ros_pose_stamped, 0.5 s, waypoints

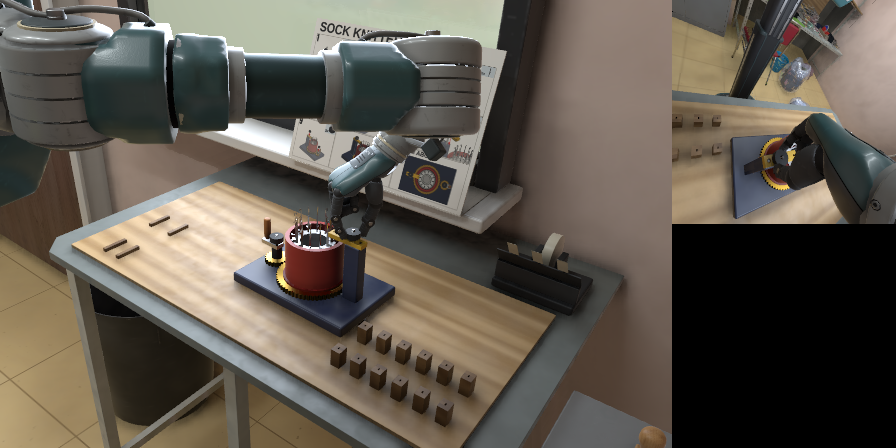R 475 -268 161, 0 0 -100, -66 75 0, 9, tips 12 30 124, 15 62 125, 7 45 63, -10 43 56, -22 42 51. Base. Camera -298 -619 636, 79 39 -48, 46 -89 4
pose: {position: {x: 0.4748, y: -0.2683, z: 0.1609}, orientation: {x: 0.354, y: -0.935, z: 0.001, w: 0.002}}
gripper: {position: 0.0090}
thumb: {thumb_x: 0.0123, thumb_y: 0.0296, thumb_z: 0.1242}
index: {index_x: 0.0154, index_y: 0.0619, index_z: 0.1248}
middle: {middle_x: 0.0067, middle_y: 0.0453, middle_z: 0.0629}
ring: {ring_x: -0.0100, ring_y: 0.0433, ring_z: 0.0558}
little: {little_x: -0.0216, little_y: 0.0416, little_z: 0.0512}
base: {forward: 0.0000, left: 0.0000, turn_left: 0.000}

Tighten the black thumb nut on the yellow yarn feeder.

pose: {position: {x: 0.4744, y: -0.2690, z: 0.1614}, orientation: {x: 0.320, y: -0.948, z: -0.001, w: 0.003}}
gripper: {position: 0.0000}
thumb: {thumb_x: 0.0236, thumb_y: 0.0627, thumb_z: 0.1101}
index: {index_x: 0.0206, index_y: 0.0332, index_z: 0.1111}
middle: {middle_x: 0.0067, middle_y: 0.0454, middle_z: 0.0629}
ring: {ring_x: -0.0101, ring_y: 0.0435, ring_z: 0.0556}
little: {little_x: -0.0213, little_y: 0.0415, little_z: 0.0512}
base: {forward: -0.0001, left: -0.0005, turn_left: 0.000}
